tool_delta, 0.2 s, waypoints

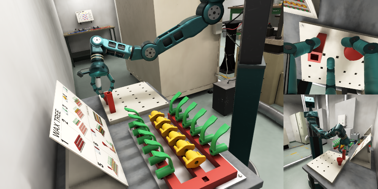R -244 388 857, -1 100 -6, -3 6 100, 48, tips 0 -32 153, 28 16 153, -28 16 152. Base. Camera 1369, -6 44 90, 99 13 0

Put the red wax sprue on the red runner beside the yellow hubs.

R492500506500496517499t500499500i501500500m500500500 B500500500
